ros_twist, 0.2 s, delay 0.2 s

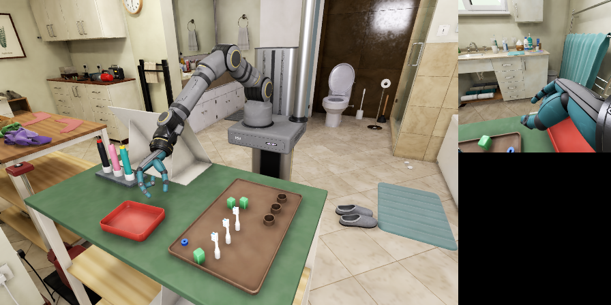R 703 -3 163, 35 63 -69, 88 -48 0, 18, tips 13 18 104, 13 61 106, 5 36 62. Base. Camera 1044 420 507, -78 -46 -43, -49 87 -4

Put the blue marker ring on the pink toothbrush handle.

twist: {linear: {x: -0.018, y: 0.051, z: -0.191}, angular: {x: -0.01, y: 0.01, z: 0.56}}
gripper: {position: 0.018}
thumb: {thumb_x: 0.000, thumb_y: 0.000, thumb_z: 0.000}
index: {index_x: 0.000, index_y: 0.000, index_z: 0.000}
middle: {middle_x: 0.000, middle_y: 0.000, middle_z: 0.000}
cmd_vel: {linear: {x: 0.000, y: 0.000}, angular: {z: 0.00}}
